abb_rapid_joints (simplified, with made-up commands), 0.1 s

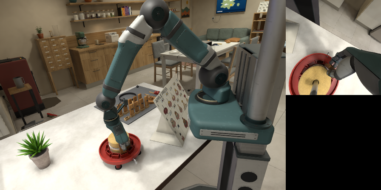R joints -25 37 112 37 -107, 453 146 142, 33 -48 -81, -59 57 -58, 18, tips 15 33 124, 24 68 125, 7 64 120. Torso joints 729. Base. Camera 153 719 656, 26 -87 -42, -96 -25 -9
MoveAbsJ [-25.3,37.2,112.0,36.8,-106.9], v10, fine, tool0;
g_MoveTo 17.8;
Set_thumb [15.2,32.9,124.3];
Set_index [24.3,67.7,125.4];
Set_middle [6.5,63.6,120.4];
Set_torso [728.6];
Set_base [0.0,0.0,0.0];

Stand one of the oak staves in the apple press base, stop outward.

MoveAbsJ [-25.2,38.3,111.5,36.5,-106.7], v50, fine, tool0;
g_MoveTo 20.5;
Set_thumb [15.2,38.9,123.3];
Set_index [24.1,65.6,125.2];
Set_middle [6.5,81.6,128.4];
